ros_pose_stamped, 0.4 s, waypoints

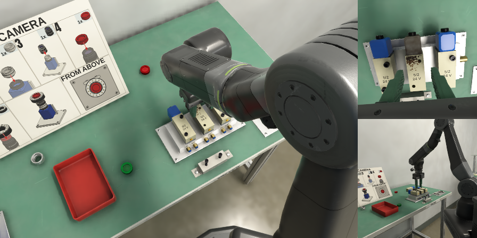R 422 278 921, 0 0 -100, 69 -73 0, 44. Base. Camera 25 233 1594, 46 12 -88, 25 -97 -1
pose: {position: {x: 0.4225, y: 0.2776, z: 0.9208}, orientation: {x: 0.929, y: 0.370, z: -0.002, w: 0.002}}
gripper: {position: 0.0442}
base: {forward: 0.0000, left: 0.0000, turn_left: 0.000}

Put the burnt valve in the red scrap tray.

pose: {position: {x: 0.4230, y: 0.2776, z: 0.9185}, orientation: {x: 0.929, y: 0.371, z: 0.000, w: 0.001}}
gripper: {position: 0.0450}
base: {forward: 0.0003, left: -0.0001, turn_left: 0.000}
